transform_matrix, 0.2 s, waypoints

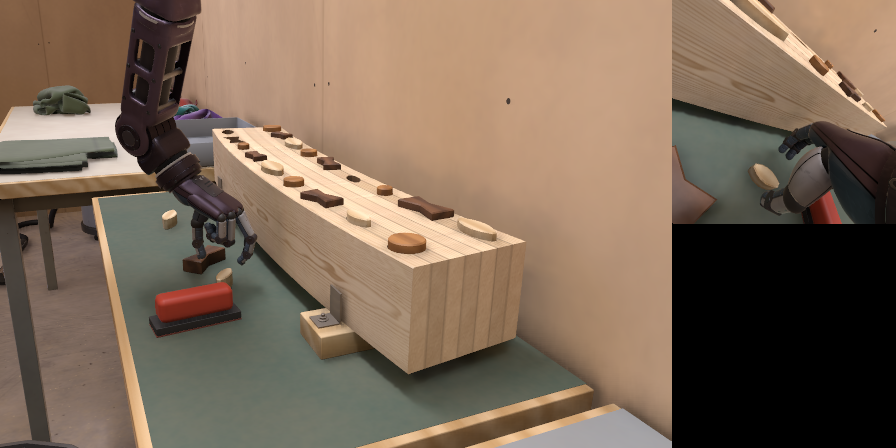R 196 -459 813, -1 0 -100, 34 -94 -1, 49, tips 13 8 104, 20 71 105, 5 71 106, -8 34 55, -18 33 50. Base. Camera -438 -1009 1126, 83 47 -31, 50 -87 1
matrix: 0.941 0.338 -0.008 0.196 0.338 -0.941 0.004 -0.459 -0.007 -0.006 -1.000 0.813; gripper: 0.049; thumb: 0.013 0.008 0.104; index: 0.020 0.071 0.105; middle: 0.005 0.071 0.106; ring: -0.008 0.034 0.055; little: -0.018 0.033 0.050
base: 0.000 0.000 0.000

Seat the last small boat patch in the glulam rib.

matrix: 0.943 0.332 -0.006 0.196 0.332 -0.943 0.005 -0.458 -0.004 -0.007 -1.000 0.802; gripper: 0.050; little: -0.018 0.033 0.049
